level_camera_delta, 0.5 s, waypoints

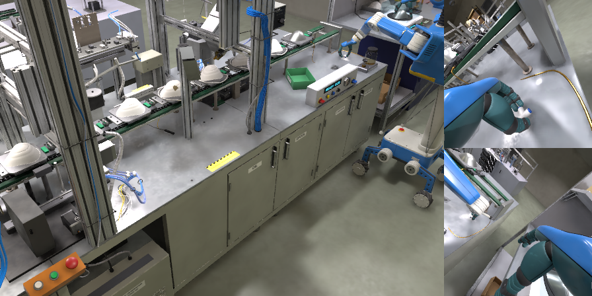R 1292 958 2909, 0 100 0, -70 0 71, 96, tips 15 -12 123, 21 106 124, 4 106 125. L 923 1266 2898, 0 100 0, 99 0 -13, 25, tips 15 -26 124, 21 -67 125, 4 -67 125. Base. Camera 1281, 0 59 80, 100 0 0

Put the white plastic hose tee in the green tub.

R500500500t500500500 L496449496500501500476t501487496i499511497m500506499 B500500500
